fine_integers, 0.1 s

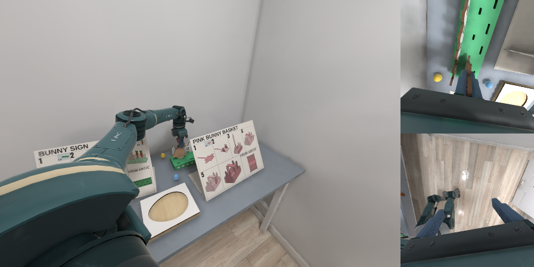R 274 -395 418, 0 0 -100, 0 -100 0, 110. L 515 578 135, 0 0 -100, -35 -94 0, 6. Base. Head 41 30. Camera 97 59 590, 65 57 -50, 66 -75 0
27410,-39527,41790,-31411,1,-8,11000,51494,57817,13478,30899,-5502,49,566,0,0,0,7215,5212

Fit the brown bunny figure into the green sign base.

27415,-39459,41782,-31416,-4,-6,11000,51494,57817,12778,30899,-5503,49,0,-17,9,-1,7192,5207
